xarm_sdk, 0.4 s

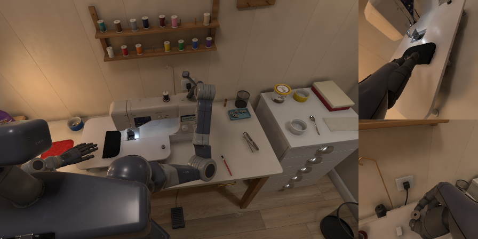R 554 -459 1061, 35 46 -82, 78 -63 -1, 5, tips 15 32 124, 16 61 125, 6 44 68, -10 42 61, -21 40 54. L 363 123 842, 15 -7 -99, -70 70 -15, 29, tips 56 -104 74, 27 -144 97, 4 -153 101, -18 -145 98, -40 -123 85. Base. Camera -173 -343 1749, 64 -5 -77, -12 -99 -4
right.set_servo_cartesian([554.3, -459.2, 1061.1, -179.0, -35.2, 50.6])
right.set_gripper_position(46)
right.move_thumb(15.2, 32.1, 124.1)
right.move_index(16.1, 60.7, 124.9)
right.move_middle(6.0, 43.9, 67.8)
right.move_ring(-9.6, 41.6, 60.5)
right.move_little(-21.1, 40.0, 54.3)
left.set_servo_cartesian([363.4, 122.8, 842.4, -171.2, 3.0, -134.3])
left.set_gripper_position(260)
left.move_thumb(55.7, -104.0, 74.2)
left.move_index(26.7, -143.7, 97.0)
left.move_middle(4.4, -153.2, 101.5)
left.move_ring(-17.5, -145.0, 97.6)
left.move_little(-39.7, -122.6, 85.2)
base.move(0.0, 0.0, 0.0)

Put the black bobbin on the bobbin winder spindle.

right.set_servo_cartesian([553.0, -460.3, 1060.0, -179.0, -35.2, 50.6])
right.set_gripper_position(0)
right.move_thumb(16.2, 35.1, 123.1)
right.move_index(15.6, 58.3, 124.4)
right.move_middle(6.4, 44.1, 67.5)
right.move_ring(-9.7, 41.7, 60.2)
right.move_little(-20.8, 39.9, 54.2)
left.set_servo_cartesian([363.4, 122.9, 842.4, -171.1, 3.0, -134.3])
left.set_gripper_position(259)
left.move_thumb(55.8, -104.2, 74.3)
left.move_index(26.9, -143.2, 97.6)
left.move_middle(4.4, -153.2, 101.4)
left.move_ring(-17.7, -144.6, 97.9)
left.move_little(-39.7, -122.5, 85.3)
